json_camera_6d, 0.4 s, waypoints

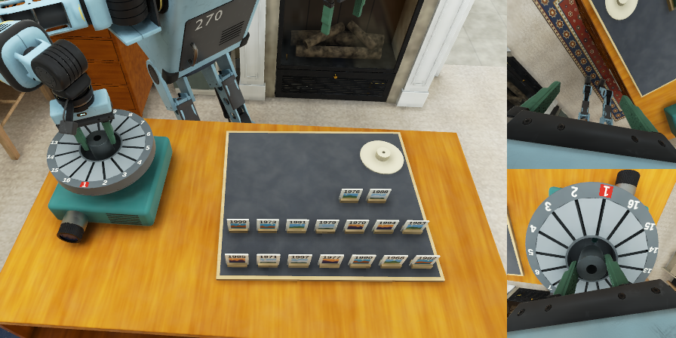R -348 -63 857, 1 60 80, -95 26 -19, 47. L 221 -373 954, 0 60 80, -75 53 -40, 110. Base. Camera 818, 0 -60 -80
{"right": {"position": [-0.348, -0.063, 0.857], "rotation": [0.324, 0.758, -0.566, -0.946, 0.264, -0.188], "gripper": 0.047}, "left": {"position": [0.221, -0.373, 0.954], "rotation": [0.662, 0.597, -0.453, -0.750, 0.527, -0.400], "gripper": 0.110}, "base": [0.000, 0.000, 0.000]}

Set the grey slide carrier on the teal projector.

{"right": {"position": [-0.348, -0.061, 0.859], "rotation": [0.325, 0.757, -0.567, -0.946, 0.265, -0.189], "gripper": 0.037}, "left": {"position": [0.221, -0.374, 0.954], "rotation": [0.662, 0.597, -0.453, -0.750, 0.527, -0.401], "gripper": 0.110}, "base": [0.000, 0.000, 0.000]}
